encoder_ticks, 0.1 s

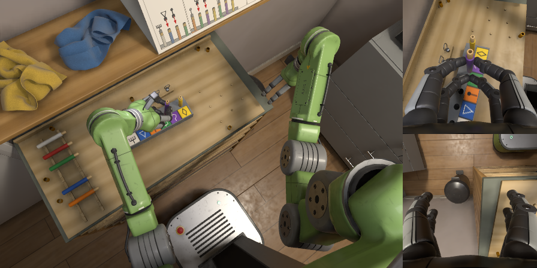R joints 42 -18 88 45 118 150 -14, 389 -471 75, 0 0 -100, 0 100 0, 126, tips 18 -74 147, 18 74 147, -18 74 147, -18 -74 147. L joints -13 -15 80 48 72 -113 68, 528 -56 119, 15 -63 -76, -98 -18 -4, 9, tips 18 12 146, 18 -13 146, -18 -6 146, -18 5 146. Torso joints 657. Base. Camera 251 58 894, 18 -21 -96, -56 -83 8
2521,1839,3045,2555,3388,3760,1891,126,18,-74,147,18,74,147,-18,74,147,-18,-74,147,1900,1881,2962,2592,2870,768,2819,9,18,12,146,18,-13,146,-18,-6,146,-18,5,146,657,0,0,2048

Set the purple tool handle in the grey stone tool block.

2521,1838,3046,2555,3388,3761,1890,126,18,-74,147,18,74,147,-18,74,147,-18,-74,147,1908,1919,2911,2564,2910,824,2775,0,18,3,143,18,0,141,-18,5,140,-18,-6,140,657,0,0,2048
